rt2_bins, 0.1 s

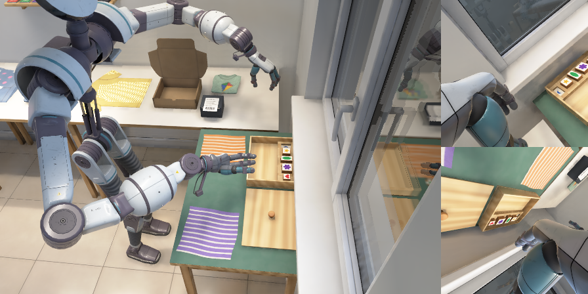R 690 -134 261, 99 15 2, -11 84 -54, 119, tips 21 -14 152, 30 130 154, 6 130 154. L 659 400 255, 1 1 -100, -100 6 -1, 60, tips 21 -18 153, 30 -98 155, 6 -98 155. Camera 837 -1026 1270, -20 68 -71, 97 23 -5

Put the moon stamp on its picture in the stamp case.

0 121 137 115 136 149 123 0 128 128 128 128 128 128 128 128 128 128 128 128 128 128 128 126 128 128 128 128 128 128 128 128 128
